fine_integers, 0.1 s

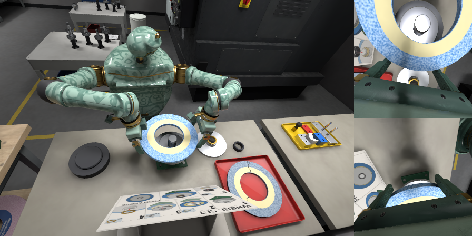R 534 -28 165, -1 18 -98, -100 4 2, 110. L 543 215 168, -2 -20 -98, -100 3 2, 110. Base. Camera 928 -13 731, -64 21 -74, 21 97 10
53397,-2833,16479,-20892,21771,2023,11000,54267,21487,16772,20716,-21386,1928,11000,0,0,0

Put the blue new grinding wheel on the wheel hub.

53535,-216,13506,-20575,21643,2140,11000,54022,22505,13696,20511,-21356,2053,11000,3,-11,0
